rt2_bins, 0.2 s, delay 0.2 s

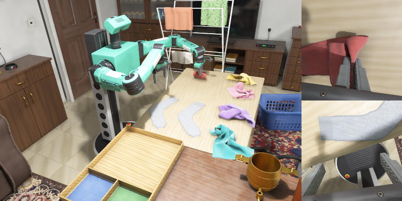R 420 -41 971, -1 0 -100, -19 -98 0, 100. L 571 408 837, 4 19 -98, -19 -96 -19, 7. Base. Camera 1078 -1364 1668, -42 75 -51, 89 46 -7

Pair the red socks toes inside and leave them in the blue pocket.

0 128 128 128 128 128 128 22 126 139 134 106 132 141 241 128 128 128
